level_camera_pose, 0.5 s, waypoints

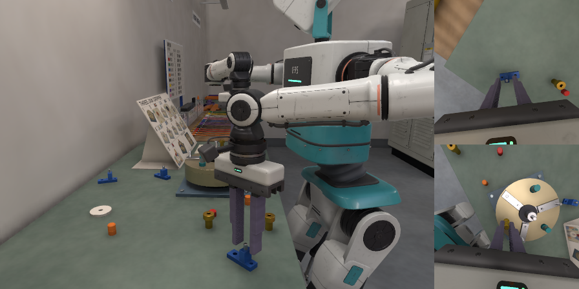R 67 238 928, 0 100 0, -82 0 57, 13. L 53 323 508, 0 100 0, -68 0 73, 34. Base. Camera 1192, 0 24 97, 100 1 0
R517559482500600500418500557013 L513581377500600500432500573034 B500500500

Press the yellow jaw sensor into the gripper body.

R517562482500600500418500557000 L513583377500600500432500573034
